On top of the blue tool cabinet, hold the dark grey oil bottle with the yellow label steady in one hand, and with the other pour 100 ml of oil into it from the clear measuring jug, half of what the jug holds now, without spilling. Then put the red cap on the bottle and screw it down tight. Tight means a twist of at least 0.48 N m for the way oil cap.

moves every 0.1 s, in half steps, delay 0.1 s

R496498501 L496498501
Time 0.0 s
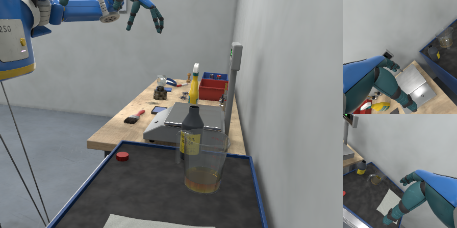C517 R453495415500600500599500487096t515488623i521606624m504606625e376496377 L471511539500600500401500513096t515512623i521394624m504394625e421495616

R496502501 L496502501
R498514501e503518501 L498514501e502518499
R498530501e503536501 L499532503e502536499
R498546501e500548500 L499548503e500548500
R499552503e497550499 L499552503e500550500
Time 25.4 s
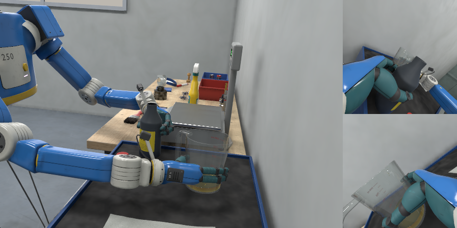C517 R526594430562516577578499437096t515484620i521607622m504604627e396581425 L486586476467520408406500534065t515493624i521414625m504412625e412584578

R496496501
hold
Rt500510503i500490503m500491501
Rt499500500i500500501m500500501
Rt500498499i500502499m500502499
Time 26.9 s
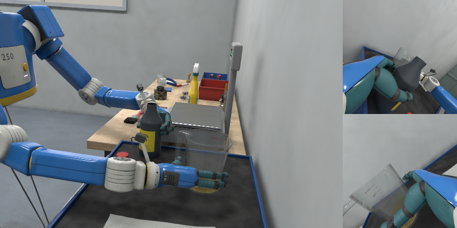C517 R522594425562516577578499437096t515475616i521618616m504619617e392583422 L486586476467520408406500534065t515493624i521414625m504412625e412584578

R438470451500494500500
R440462465495492504500t500502501e452502452
R449464490486488514500t500506503i500497502m500498501e460490445
R459468511478486521500t500503502i500496503m500495503
R465470520476486526500t500503502i500498502m500498502
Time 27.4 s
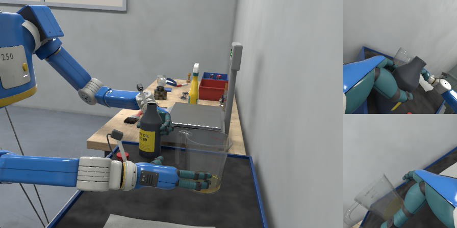C517 R509588415557522579581500441096t515477617i521618616m504619617e380584410 L485586476467520408406500534065t515493624i521414625m504412625e412584578

R464470524474488527500t500505502i500497501m500498500
R462468530474488527500t500499500i500496503m500496503
R457468534474486527500t500501501i500495503
R454468537474486527500t500501501
R454472541472486528500i500494503m500495503
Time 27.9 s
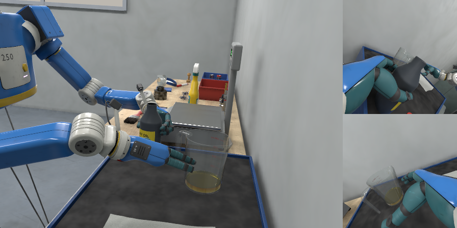C517 R499583421541550576586507450096t515480619i521613621m504613621e376575397 L485586476467520408406500534065t515493624i521414625m504412625e412584578

R455476545472486528500t500505503m500495503
R458482546473488525500t500505503i501495503m500495503
R458488548473488523500t500505502i500496502m500495501
R459494550469488520500t500507502i500496501m500494500e522476496
R459498554465486514500i500496501m500495500
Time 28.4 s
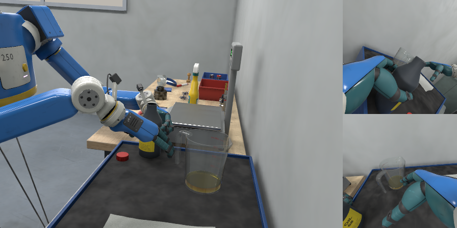C517 R487579431520574565588515456096t515486622i521606624m504607625e378565390 L485586476467520408406500534065t515493624i521414625m504413625e412584578

R460506558462486508500t500509502i500493501m500494501
R462512562464486505500t500507501m500494500
R460520564464488505500t500507501i500494500m500495500
R460524569463488504500t500505500i500496500m500496500
R461528571461488504500t500504500i500496500m500495500
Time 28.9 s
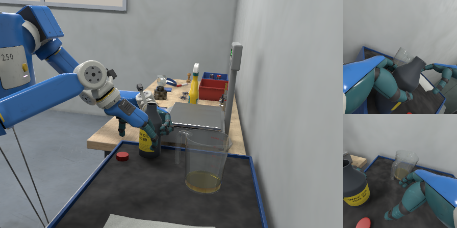C517 R477583444508591540592509461085t515497625i521597626m504597625e383561390 L485586476467520408406500534065t515493624i521414625m504413625e412584578

R460528573462488506500t500504500i500495500m500495500e543506533
R461526571464488505500t500504500m500495500e545508539
R463526566467488504500t500504500i500496500m500495500e543508539
R469522553472490504500t500504500i500496500m500495500e538502533
R477516541480492503500t500504500i500496500m500495500e533494524
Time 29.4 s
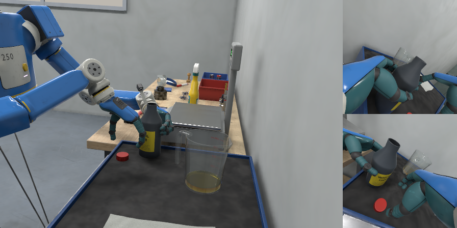C517 R467590459502600510595501469073t515503625i521590625m504591625e392562398 L485586476467520408406500534065t515493624i521414625m504412625e412584578

R486508525488496502500t500504500i500496500m500496500e523490515
R492502512t500504500m500498500
Rt500513500i500492500m500496500
Rt500503500i500498500m500498500
Rt500499500i500501500m500501500
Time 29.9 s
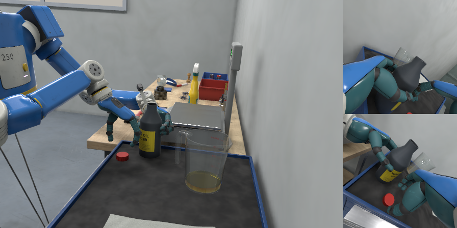C517 R464593465500600500596500472060t515510625i521584626m504585625e397561401 L485586476467520408406500534065t515493624i521414625m504413625e412584578

Rm500502500
hold
Rt500498500
R499500498
hold
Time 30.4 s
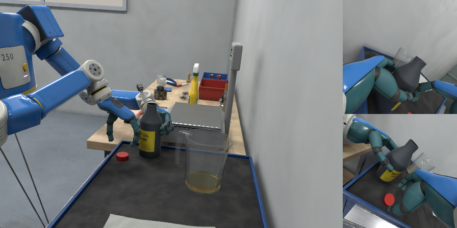C517 R464593465500600500596500472061t515509625i521585626m504585625e397561401 L485586476467520408406500534065t515493624i521414625m504413625e412584578

hold
hold
R499506503500508500500t500504500i500495500m500495500e510490503
R499516503500518500500e514486503
R501524502498526501500t500504500m500495500e521484509
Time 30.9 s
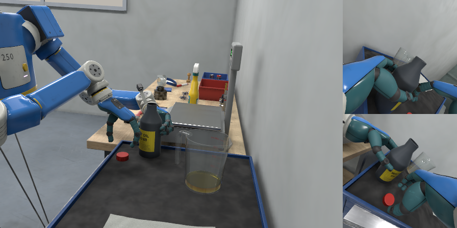C517 R464594464500600500596500471061t515509625i521584626m504585625e397561401 L485586476467520408406500534065t515493624i521414625m504412625e412584578

R500528500500528500500t500504500i500496500m500496500e520488514
R498528501500524500500t500504500e518492513
R498528501500516500500t500501500m500499500e512496508
R499528503500508500500t500509499i500493499m500496499e510492505
R500530500t500503500i500497500m500498500e508484499
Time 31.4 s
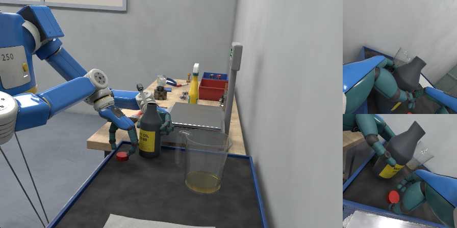C517 R464601464500600500588500452048t515515625i521578626m504578625e401558403 L485586476467520408406500534065t515493624i521414625m504412625e412584578

R498520501t500501500i500501500m500499500
R498506501t500497500m500502500
hold
Rt500505500i500495500m500495500
Ri500495500m500496500
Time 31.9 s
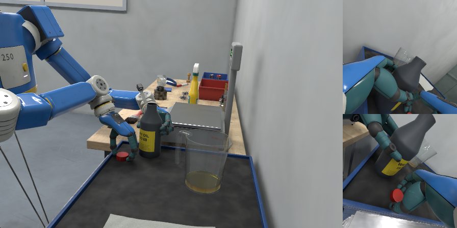C517 R464605464500600500587500451045t515517624i521577625m504578625e402556403 L485586476467520408406500534065t515493624i521414625m504413625e412584578

Ri500495500m500495500
Rt500504500i500495500m500495500
Rt500499500i500499500
Rm500495500
Rt500507499i500496499m500499500
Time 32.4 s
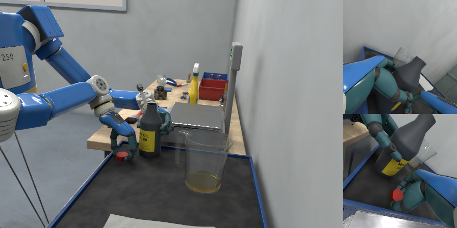C517 R464605464500600500587500451035t515521625i521571626m504571625e402556403 L486586476467520408406500534065t515493624i521414625m504413625e412584578

Rt501521495i500488497m500497498
Rt502525493i500485496m500496498
Rm500494498
R498484501t502523494i499484496m500492498e507482497
R498458501t502521495e517456494
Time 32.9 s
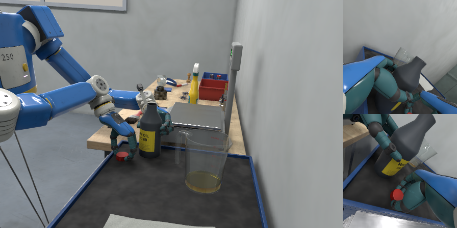C517 R464605464500600500587500451032t515524624i522571625m504571625e402556403 L486586476467520408406500534065t515493624i521414625m504413625e412584578

R500436500e518450491
R500422500500496500500
R501424502500486500500
R503434501500472500500
R503442501500464500500
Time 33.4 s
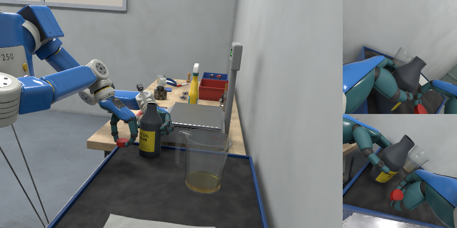C517 R465591464500600500589500455032t515523624i521570625m504570625e405546401 L486586476467520408406500534065t515493624i521414625m504413625e412584578

R502438499500460500500
R503428501500460500500
R504426500500460500500
R504426500500460500500
R503428501500460500500
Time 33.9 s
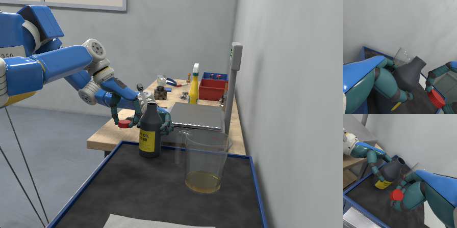C517 R466576465500600499599500486032t515523624i521570625m504570625e402535394 L485586476467520408406500534065t515493624i521414625m504413625e412584578

R505434502502460499500
R508446505502462499500
R522456513500462500500
R545458528500462500500
R562468538500462500500
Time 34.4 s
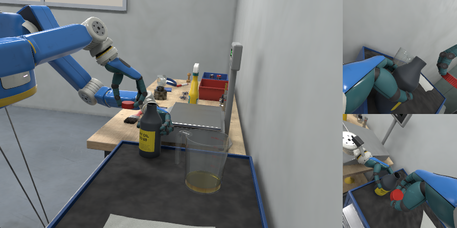C517 R468561465500600500598500520032t515523624i521570625m504570625e399527391 L485586476467520408406500534065t515493624i521414625m504413625e412584578

R568482544500464500500t503524493
R561496541500470500500t503527491i499483495m501492497
R549500533502476499500t504530490i499481494m501491497
R529498521501484497500t503531490i499480494m501490497
R512498508
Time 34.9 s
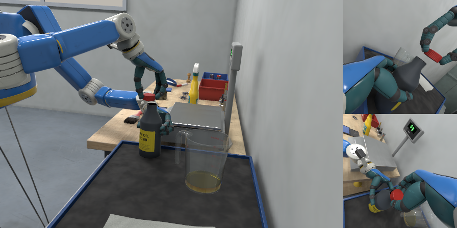C517 R483558475500600500588500547031t515524624i521570625m504570625e409526401 L486586476467520408406500534065t515493624i521414625m504413625e412584578

Rt502523493i499484496m500492498
Rt502521494i499486496m500493498
hold
Ri499485496
R497500503
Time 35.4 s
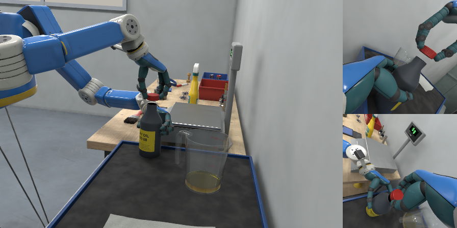C517 R485558476501600500587499549031t516524624i521570625m504570625e410527402 L486586476467520408406500534065t515493624i521414625m504413625e412584578

R495504504498500501500
R495508504
R498508501
R498508501
R497508499
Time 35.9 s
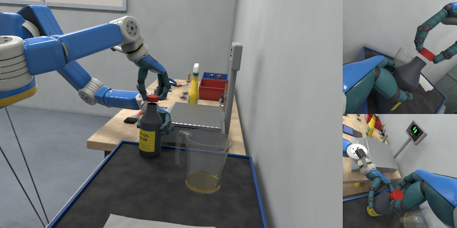C517 R485559476500600500587500550031t516524624i521570625m504570625e410527402 L486586476467520408406500534065t515493624i521414625m504413625e412584578

R498508501
R498508501
R498508501
R498508501
R498506501e501514504
